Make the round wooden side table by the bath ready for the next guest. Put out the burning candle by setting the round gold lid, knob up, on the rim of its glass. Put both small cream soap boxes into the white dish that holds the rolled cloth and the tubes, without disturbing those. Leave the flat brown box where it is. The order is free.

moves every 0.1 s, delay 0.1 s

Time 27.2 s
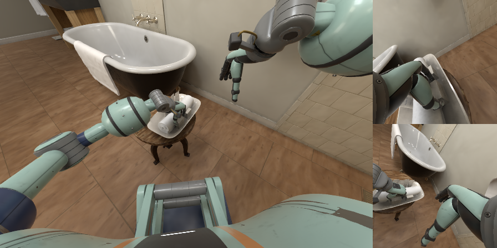C550 R534556338500600500488499599096t515488623i521606624m504606625r487607622e617526297 L492620359500600500451500413033t515487624i515422626m506455563r490457556e411580289

Lt500501500
Lt500501500i500499500
Lt500503500i500497500
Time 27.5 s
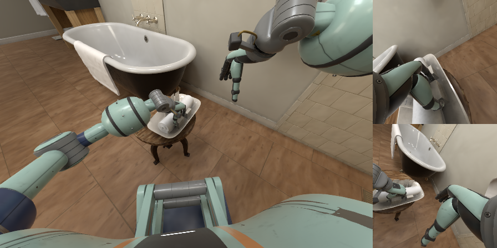C550 R534556338500600501488499599096t515488623i521606624m504606625r487607622e617526297 L492620359500600500451500413035t515489624i515420626m506455563r490458556e411580289

Lt500504500i500496500
Lt500502500m500501503r500501502
Lm500501506r500501505
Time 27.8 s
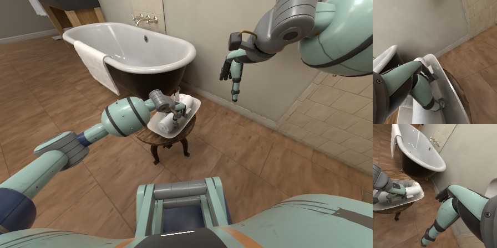C550 R534556338500600501488499599096t515488623i521606624m504606625r487607622e617526297 L492620359500600500451500413039t515491624i515418626m506455563r490458556e411580289

Lt501499500m500500506r500502506
Lm500500506r500501506
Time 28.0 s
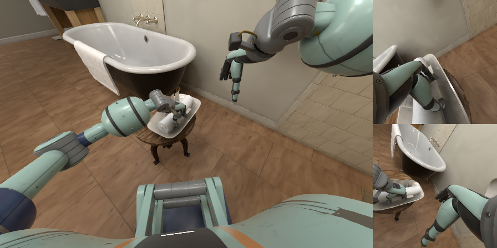C550 R534556338500600501488499599096t515488623i521606624m504606625r487607622e617526297 L492620359500600500451500413040t515491624i515417626m506456566r490459558e411580289

Lt500499500m500500505r500500505
Lm500500504
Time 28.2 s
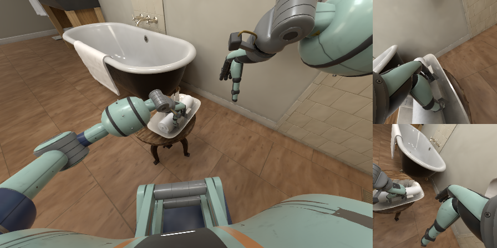C550 R534556338500600501488499599096t515488623i521606624m504606625r487607622e617526297 L492620359500600500451500413039t515491624i515417626m506456570r490460562e411580289

Lr500500502
L500498499t500502500i500497500
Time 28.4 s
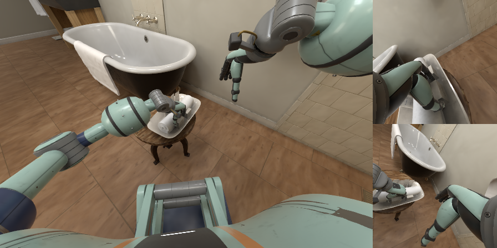C550 R534556338500600501488499599096t515488623i521606624m504606625r487607622e617526297 L492620359500600500451500413039t515490624i515417626m506456573r490460565e411580289

L500491499t500503500m500500501
L500482499i500497500
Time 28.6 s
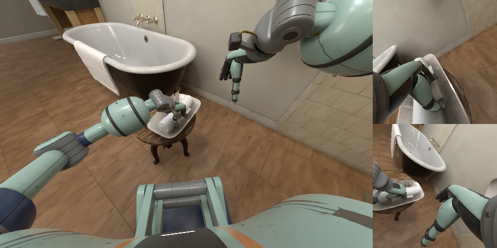C550 R534556338500600500488499599096t515488623i521606624m504606625r487607622e617526297 L492620359500600500451500413040t515491624i515415626m506456573r490460566e411580289

L499471498
L498461496t500502500i500498500
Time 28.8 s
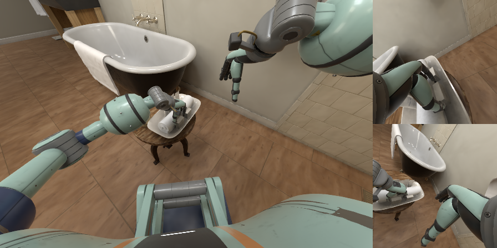C550 R534556338500600500488499599096t515488623i521606624m504606625r487607622e617526297 L492615358500600500451500413043t515493624i515414626m506456574r490460566e411579290

L495457489t500505500i500495500e493481507
L491457483t500508500i500492500
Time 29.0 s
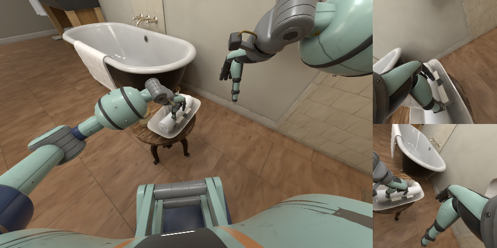C550 R534556338500600500488499599096t515488623i521606624m504606625r487607622e617526297 L492607357500600501451501413044t515494624i515412626m506456574r490460566e410576291

L487459476t500511500i500490500
L485465471i500492500
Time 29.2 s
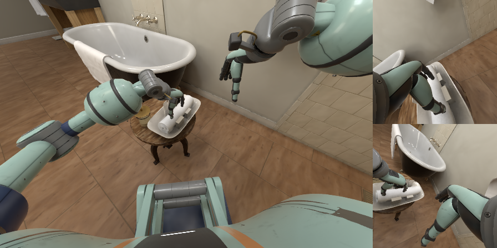C550 R534556338500600500488499599096t515488623i521606624m504606625r487607622e617526297 L489598353500600501451501413053t515499625i515407626m506456574r490460566e407571292

L484470471
L484473472
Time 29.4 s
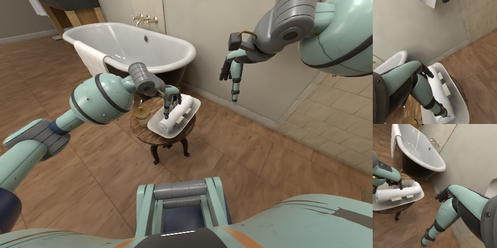C550 R534556338500600500488499599096t515488623i521606624m504606625r487607622e617526297 L486590347500600501451501413062t515505624i515400626m506456574r490460566e403569291

L488479479
L493487486
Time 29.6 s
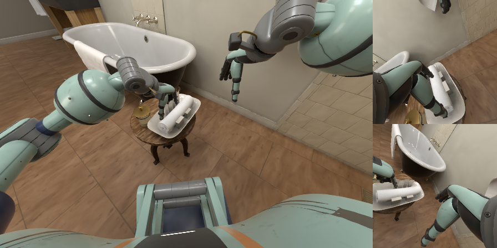C550 R534556338500600500488499599096t515488623i521606624m504606625r487607622e617526297 L482585341500600501451501413062t515506624i515400626m506456574r490460566e399567290

L497494492
L499498497
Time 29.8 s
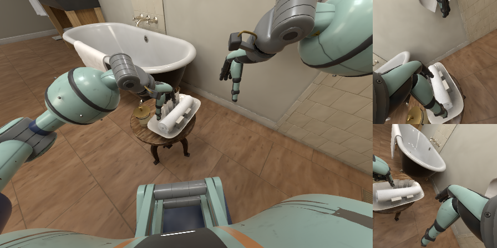C550 R534556338500600500488499599096t515488623i521606624m504606625r487607622e617526298 L481583339500600501451501413062t515506624i515400626m506456574r490460566e397565289

hold
hold
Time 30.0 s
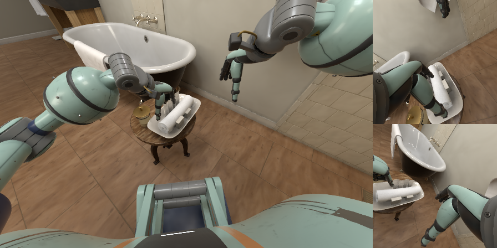C550 R534556338500600500488499599096t515488623i521606624m504606625r487607622e617526297 L481583339500600500451500413062t515506624i515400626m506456574r490460566e397565289

hold
hold
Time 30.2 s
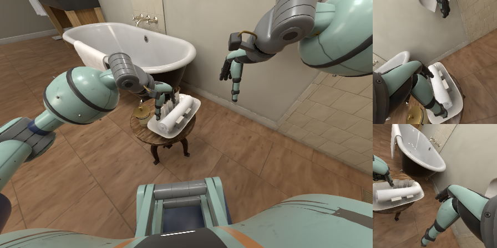C550 R534556338500600500488499599096t515488623i521606624m504606625r487607622e617526297 L481583339500600500451500413062t515506624i515400626m506456574r490460566e397565289

hold
hold
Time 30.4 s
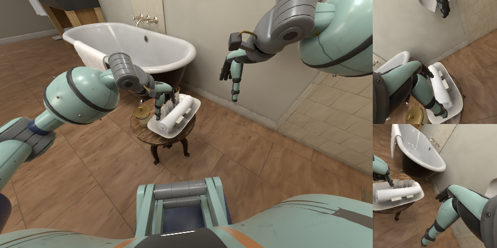C550 R534556338500600501488499599096t515488623i521606624m504606625r487607622e617526297 L481583339500600500451500413062t515506624i515400626m506456574r490460566e397565289

hold
hold
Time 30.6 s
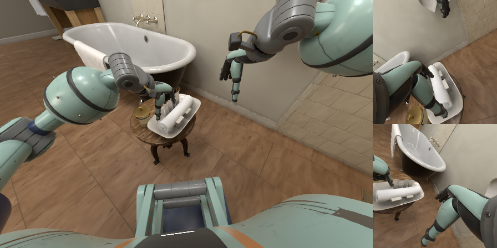C550 R534556338500600501488499599096t515488623i521606624m504606625r487607622e617526297 L481583339500600500451500413062t515506624i515400626m506456574r490460566e397565289

done
